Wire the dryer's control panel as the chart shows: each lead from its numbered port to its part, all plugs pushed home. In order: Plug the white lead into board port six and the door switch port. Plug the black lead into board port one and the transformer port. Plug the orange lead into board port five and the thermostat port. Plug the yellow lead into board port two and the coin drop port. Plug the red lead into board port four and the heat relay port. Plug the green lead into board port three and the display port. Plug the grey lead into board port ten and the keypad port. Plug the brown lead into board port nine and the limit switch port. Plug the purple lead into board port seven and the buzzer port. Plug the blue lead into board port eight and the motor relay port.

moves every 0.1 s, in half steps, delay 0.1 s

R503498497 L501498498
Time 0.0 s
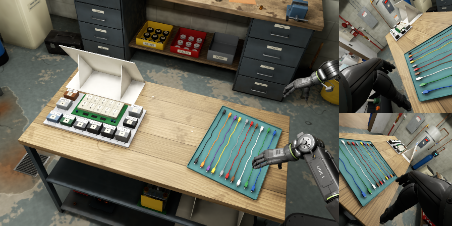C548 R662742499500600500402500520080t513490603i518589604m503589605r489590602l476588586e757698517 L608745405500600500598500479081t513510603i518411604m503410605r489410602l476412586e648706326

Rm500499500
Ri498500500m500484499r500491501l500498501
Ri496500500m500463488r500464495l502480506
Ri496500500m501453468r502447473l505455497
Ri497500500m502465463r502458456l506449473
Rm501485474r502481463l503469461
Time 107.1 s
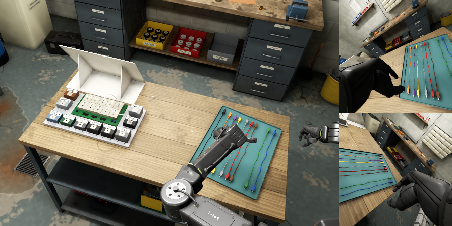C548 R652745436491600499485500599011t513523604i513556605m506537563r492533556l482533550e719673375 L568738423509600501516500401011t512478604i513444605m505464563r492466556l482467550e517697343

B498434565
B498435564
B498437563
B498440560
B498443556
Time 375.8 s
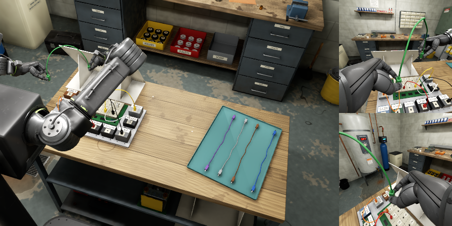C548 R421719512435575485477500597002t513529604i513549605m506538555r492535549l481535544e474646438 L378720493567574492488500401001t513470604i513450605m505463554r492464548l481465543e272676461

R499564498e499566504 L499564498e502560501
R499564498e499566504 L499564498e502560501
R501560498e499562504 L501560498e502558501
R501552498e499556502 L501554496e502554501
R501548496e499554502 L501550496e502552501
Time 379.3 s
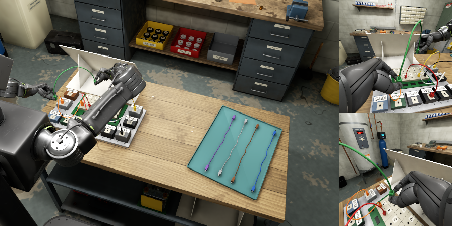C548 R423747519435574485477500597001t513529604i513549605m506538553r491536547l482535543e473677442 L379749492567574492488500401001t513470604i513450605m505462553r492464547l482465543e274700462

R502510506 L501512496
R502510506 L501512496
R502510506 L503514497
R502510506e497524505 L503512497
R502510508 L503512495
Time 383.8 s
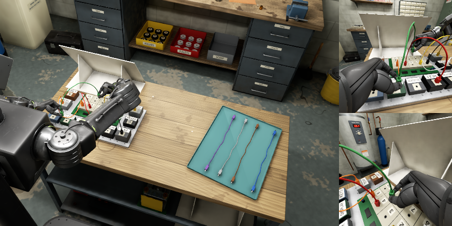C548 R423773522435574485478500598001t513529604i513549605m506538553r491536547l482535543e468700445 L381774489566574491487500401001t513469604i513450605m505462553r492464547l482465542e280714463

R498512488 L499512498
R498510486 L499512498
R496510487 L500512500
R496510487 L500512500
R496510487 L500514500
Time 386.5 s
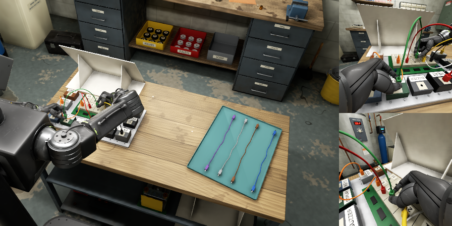C548 R421783515435574485478500598001t513529604i513549605m506538553r491536547l482535543e471706442 L383783493569572493487502401001t513469604i513450605m505462553r492464547l482465542e283721463

L499508498
hold
L501506496
L499506498
L499508498
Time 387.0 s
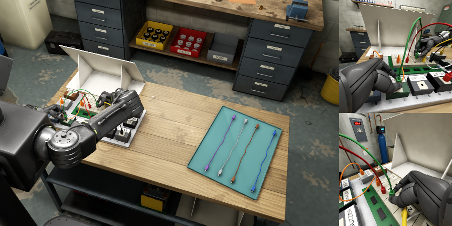C548 R421783515435574485478500598001t513529604i513549605m506538553r491536547l482535543e471706442 L383785493571570494487504401001t513469604i513450605m505462553r492464547l482465542e282723461

L499508498
hold
Lt501488496i502514495
Lt501485495i503516494
Lt501483493i503519492
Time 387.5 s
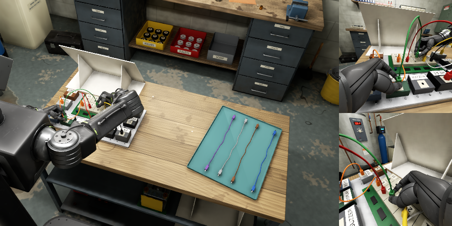C548 R421783515435574485478500598001t513529604i513549605m506538553r491536547l482535543e471706442 L383786493571570494487504401001t513469604i513450605m505462553r492464547l482465542e282724461

Lt502480492i504521491
Lt502477490i500523489
Lt503475488i499523487
hold
hold
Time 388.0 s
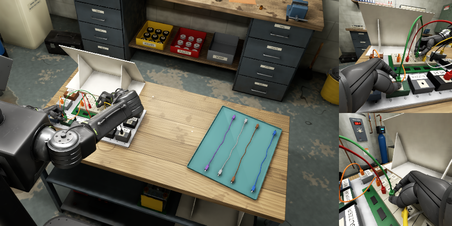C548 R421783515435574485478500598001t513529604i513549605m506538553r491536547l482535543e471706442 L383786493571570494487504401000t512468604i514453605m505462553r492464547l482465542e283724461

hold
hold
hold
hold
L501502498t503477489i504523488
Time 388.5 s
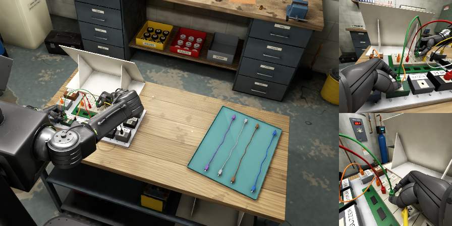C548 R421783515435574485478500598001t513529604i513549605m506538553r491536547l482535543e471706442 L383786493571570494487504401000t512468604i514453605m505462553r492464547l482465542e283724461

L501504496
L501506496t503477490i504522489
L499508498
L499510498
L499510498
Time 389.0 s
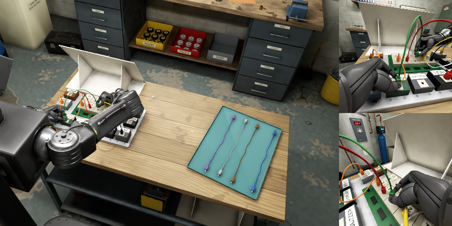C548 R421783515435574485478500598001t513529604i513549605m506538553r491536547l482535543e471706442 L383786493571570494487504401000t512468604i514453605m505462553r492464547l482465542e283724461

L499512496
L499512496
L499514496
L501514496
L501512496
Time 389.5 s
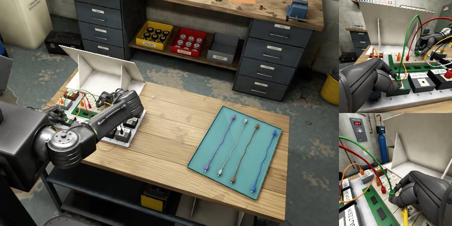C548 R421783515435574485478500598001t513529604i513549605m506538553r491536547l482535543e471706442 L382788493571570494487505401000t513468604i514453605m505462553r492464547l482465542e283725460

L501512496
L499514496
hold
L501514498
hold
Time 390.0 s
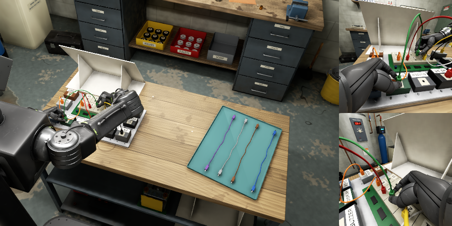C548 R421782515435574485478500598001t513529604i513549605m506538553r491536547l482535543e471706442 L382788493572570494487505401000t514468604i514453605m505462553r492464547l482465542e283725460

L501512498
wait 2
L501508498
L501504498
L501500498
L501496498
L501492498
L501490496
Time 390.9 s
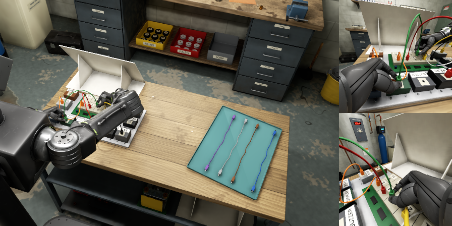C548 R421783515435574485478500598001t513529604i513549605m506538553r491536547l482535543e471706442 L382788493571570494487505401000t514468604i514452605m505462553r492464547l482465542e283725460

L501490496
Lt502485494i503516493
Lt503483493i504518492
Lt503480491i503521490
Lt504478490i505523489
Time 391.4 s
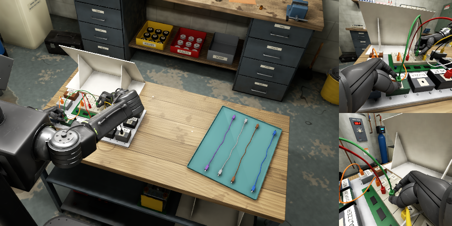C548 R421783515435574485478500598001t513529604i513549605m506538553r491536547l482535543e472706442 L383787493571570494487504401000t511468604i513452605m505462553r492464547l482465542e283725460

hold
hold
R501502496501500502500
R501506496500500506500
R503510495500500508500
